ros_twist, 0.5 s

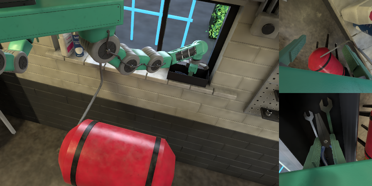R 132 -856 12, 0 0 -100, -79 62 0, 25. L 547 -57 217, 0 0 -100, 0 -100 0, 104. Base. Camera -645 -82 937, 60 -32 -73, -40 -91 7

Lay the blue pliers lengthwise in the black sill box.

right_twist: {linear: {x: 0.000, y: 0.001, z: -0.009}, angular: {x: -0.01, y: 0.00, z: 0.00}}
right_gripper: {position: 0.039}
left_twist: {linear: {x: 0.000, y: 0.000, z: 0.000}, angular: {x: 0.00, y: 0.00, z: 0.00}}
left_gripper: {position: 0.104}
cmd_vel: {linear: {x: 0.000, y: 0.000}, angular: {z: 0.000}}
